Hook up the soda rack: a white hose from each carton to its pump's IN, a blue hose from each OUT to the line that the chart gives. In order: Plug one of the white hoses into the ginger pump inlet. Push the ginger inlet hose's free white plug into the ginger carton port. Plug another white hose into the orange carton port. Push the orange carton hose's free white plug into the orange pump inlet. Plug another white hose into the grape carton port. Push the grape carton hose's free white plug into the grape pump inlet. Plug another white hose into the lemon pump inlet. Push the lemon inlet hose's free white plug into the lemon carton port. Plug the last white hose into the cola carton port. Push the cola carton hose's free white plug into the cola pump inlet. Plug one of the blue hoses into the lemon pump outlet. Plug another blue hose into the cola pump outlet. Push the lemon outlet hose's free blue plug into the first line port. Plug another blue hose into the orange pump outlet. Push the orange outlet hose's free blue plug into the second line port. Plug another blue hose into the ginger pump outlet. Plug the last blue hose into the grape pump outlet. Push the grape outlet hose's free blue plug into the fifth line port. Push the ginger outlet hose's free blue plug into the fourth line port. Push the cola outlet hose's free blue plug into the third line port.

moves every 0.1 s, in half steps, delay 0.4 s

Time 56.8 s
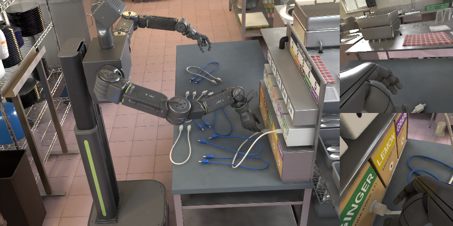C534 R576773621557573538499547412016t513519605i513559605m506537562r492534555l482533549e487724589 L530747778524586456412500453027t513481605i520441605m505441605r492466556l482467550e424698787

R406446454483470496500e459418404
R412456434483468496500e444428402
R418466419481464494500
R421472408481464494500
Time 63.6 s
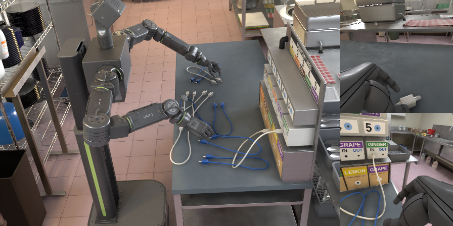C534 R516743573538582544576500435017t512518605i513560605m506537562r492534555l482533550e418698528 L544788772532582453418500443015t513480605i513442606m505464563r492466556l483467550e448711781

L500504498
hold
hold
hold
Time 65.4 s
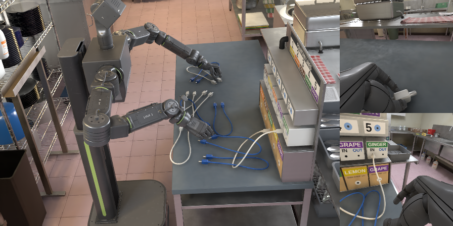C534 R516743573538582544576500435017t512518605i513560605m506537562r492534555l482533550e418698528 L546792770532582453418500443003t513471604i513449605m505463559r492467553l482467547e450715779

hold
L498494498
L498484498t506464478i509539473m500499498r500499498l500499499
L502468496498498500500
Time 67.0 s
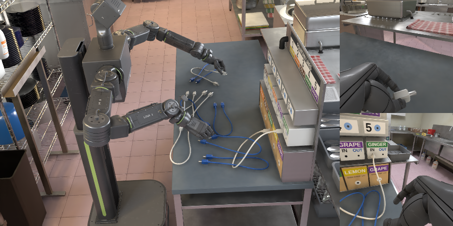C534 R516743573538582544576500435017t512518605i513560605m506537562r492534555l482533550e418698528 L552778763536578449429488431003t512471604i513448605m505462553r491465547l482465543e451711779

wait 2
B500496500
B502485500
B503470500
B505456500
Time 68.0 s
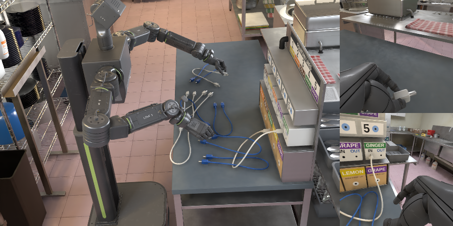C534 R516742569538582543576499435017t512518605i513560605m506537562r492534555l482533550e418698522 L553778757536578448430486430003t512471604i513448605m505462553r491465547l482465543e452711773

Lt507464478r500499500 B504469500
B502484500
hold
hold
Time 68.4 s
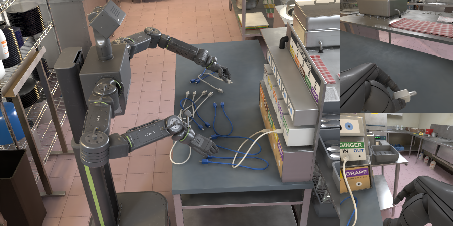C534 R518743541538582544576500435017t512518605i513560605m506537562r492534555l482533550e421698496 L556777730536578449430486430003t512471604i513448605m505462553r491465547l482465543e454711746

hold
hold
hold
hold
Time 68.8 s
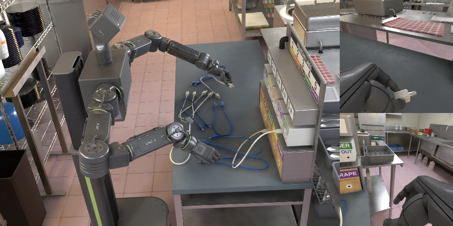C534 R519743535538582544576500435017t512518605i513560605m506537562r492534555l482533550e422698491 L556777724536578449430486430003t512471604i513448605m505462553r491464547l482465543e455711742

hold
hold
hold
hold
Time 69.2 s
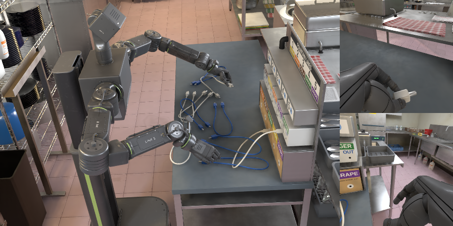C534 R519743536538582544576500435017t512518605i513560605m506537562r492534555l482533550e421698492 L556777725536578449430486430003t512471604i513448605m505462553r491464547l482465543e455711742

hold
hold
L501500488496494502500t508464478i509539473
L505500473493488505500
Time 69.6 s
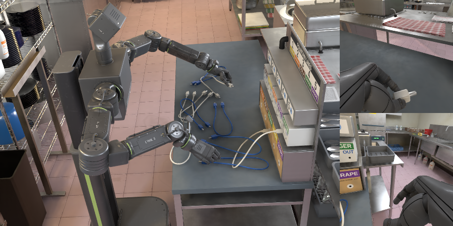C534 R519743536538582544576500435017t512518605i513560605m506537562r492534555l482533550e421698492 L556777725536578449430486430003t512471604i513448605m505462553r491464547l482465543e455711742

L512500450487480508500
L517500434483474510500
L521502423481470510500
L523500421479468510500
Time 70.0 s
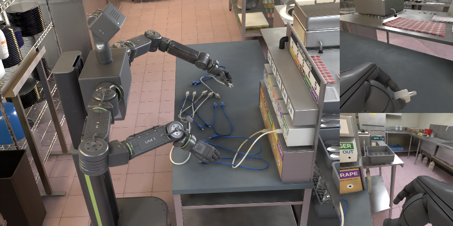C534 R519743536538582544576500435017t512518605i513560605m506537562r492534555l482533550e421698492 L556777725536578449430486430003t512471604i513448605m505462553r491464547l482465543e455711742

L523500419479468510500
L521498419477468513500
L521500419477468513500e550514460
L521500417477466513500
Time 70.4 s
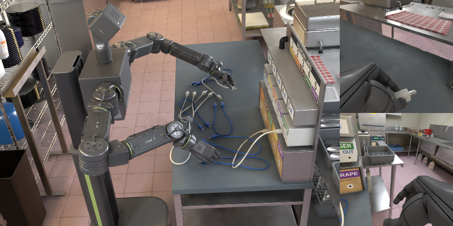C534 R519743536538582544576500435017t512518605i513560605m506537562r492534555l482533550e421698492 L559778714539575447442475422003t514471604i513448605m505462553r491464547l482465543e461714738

L521500417479466512500
L521498417479468512500
L523500419479468512500
L525502423479468512500
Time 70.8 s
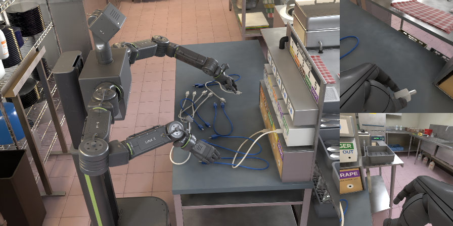C534 R519743536538582544576500435017t512518605i513560605m506537562r492534555l482533550e421698492 L563777703543572445457463418003t515471604i513448605m505462553r491464547l482465543e466716734

L532506432479468510500
L542510443479470510500e552512430
L548516460481472510500t504464478
L549518474485476508500
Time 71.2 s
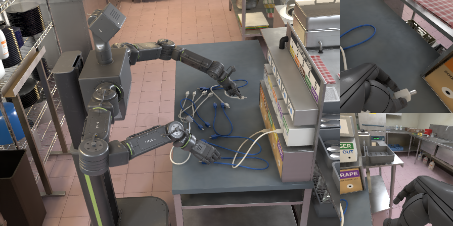C534 R519743536538582544576500435017t512518605i513560605m506537562r492534555l482533550e421698492 L567778690548568445475451416003t515471604i513448605m505462553r491464547l482465543e473719727

L543518487489480507500
L536514494491486505500
L522508497
hold
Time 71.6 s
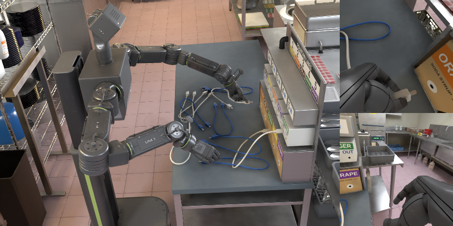C534 R519743536538582544576500435017t512518605i513560605m506537562r492534555l482533550e421698492 L573779680553565446492441420003t515471604i513448605m505462553r491464547l482465543e481721716

hold
hold
hold
hold
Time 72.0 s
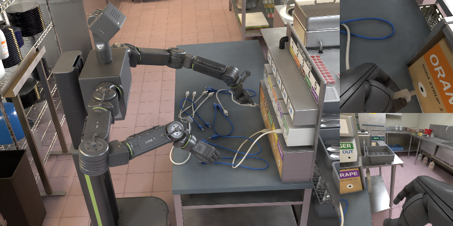C534 R519743536538582544576500435017t512518605i513560605m506537562r492534555l482533550e421698492 L580782678555564447501436423003t514471604i513448605m505462553r491464547l482465543e486722708

hold
hold
L496500502
Lt503464479i509540473
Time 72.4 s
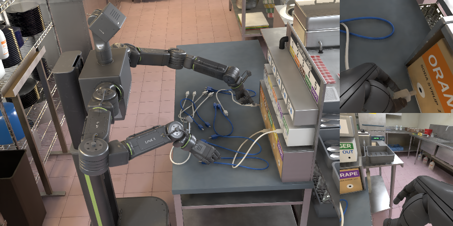C534 R519743536538582544576500435017t512518605i513560605m506537562r492534555l482533550e421698492 L580782678556564447502436424003t514471604i513448605m505462553r491464547l482465543e486723707

hold
hold
hold
hold
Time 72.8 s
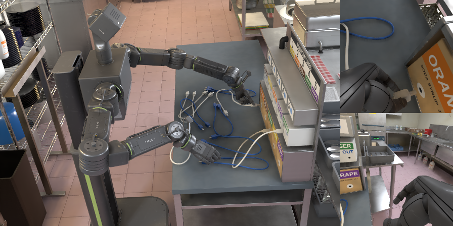C534 R519743536538582544576500435017t512518605i513560605m506537562r492534555l482533550e421698492 L580782678556564447502436423003t514471604i513448605m505462553r491464547l482465543e486723707

hold
Lt510465480i509540472
hold
hold
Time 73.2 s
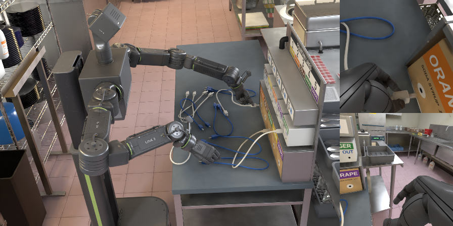C534 R519743536538582544576500435017t512518605i513560605m506537562r492534555l482533550e421698492 L580782678556564447502436423003t510470603i513448605m505462553r491464547l482465543e486723707

Lt515466479
hold
hold
hold
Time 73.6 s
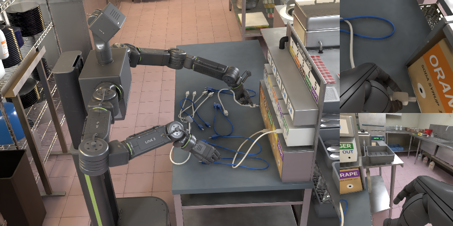C534 R519743536538582544576500435017t512518605i513560605m506537562r492534555l482533550e421698492 L580782678556564447502436423002t506470603i514448605m505462553r491464547l482465543e486723707

hold
hold
Lt507463477i509540474
hold
